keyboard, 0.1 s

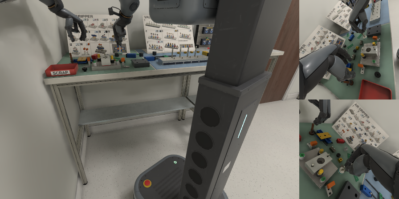R -167 125 885, -4 100 6, -53 -7 85, 0, tips 16 40 123, 24 48 124, 6 57 125, -14 43 56. L -362 98 820, 0 100 0, -53 0 -85, 36, tips 16 -21 124, 26 -73 124, 6 -73 125, -13 -40 67. Base. Camera 1104, 0 48 88, 100 -1 0

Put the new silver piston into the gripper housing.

R> a17 s10 q1 L> x1
